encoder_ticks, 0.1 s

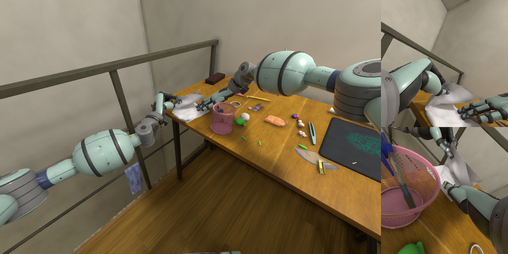R joints 101 24 -118 54 -44 53 131, 694 -156 738, -3 -9 -100, 44 89 -9, 29, tips 55 104 74, 26 140 101, 4 155 99, -17 141 101. L joints 57 31 -71 96 -37 -41 146, 697 24 819, 65 -71 -25, -70 -43 -57, 0, tips 14 -38 126, 17 -51 125, 6 -44 69, -10 -41 62. Torso joints 167. Camera 131 -4 1124, 78 -3 -63, -4 -100 0
3199,2322,704,2664,1545,2654,3539,29,55,104,74,26,140,101,4,155,99,-17,141,101,2701,2402,1243,3139,1630,1579,3715,0,14,-38,126,17,-51,125,6,-44,69,-10,-41,62,167

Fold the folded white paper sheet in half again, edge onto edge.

3197,2313,698,2654,1542,2663,3542,27,56,104,74,25,139,103,4,153,102,-16,140,102,2692,2407,1233,3133,1538,1613,3703,0,16,-47,123,18,-45,123,6,-44,70,-10,-41,62,167
